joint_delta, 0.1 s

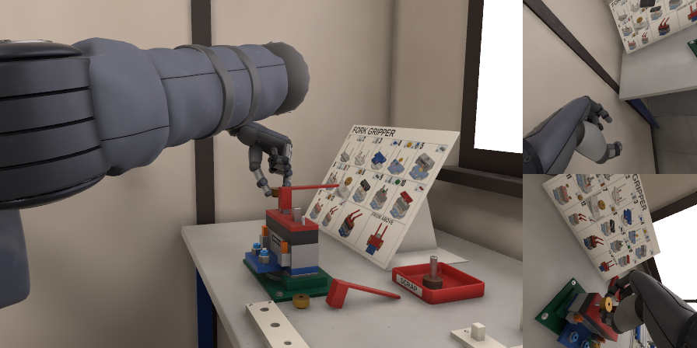R joints 99 0 -97 62 63 -110 79, 614 -57 155, -22 -35 -91, 84 -54 0, 9, tips 15 30 124, 20 64 125, 7 45 63, -10 42 56, -22 41 51. L joints 46 66 -23 116 66 -88 29, 510 341 172, 0 0 -100, -100 9 0, 24, tips 15 -20 124, 15 -74 126, 6 -43 74, -10 -40 66, -22 -39 59. Torso joints 579. Base. Camera -73 -542 308, 79 60 -15, 60 -80 0

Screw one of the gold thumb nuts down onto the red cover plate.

R510502477492526505514491t503524491i500475489m500500500r499501499l501499500 Lt500500500i500500500m500500500r500500500l500500500 B500500500
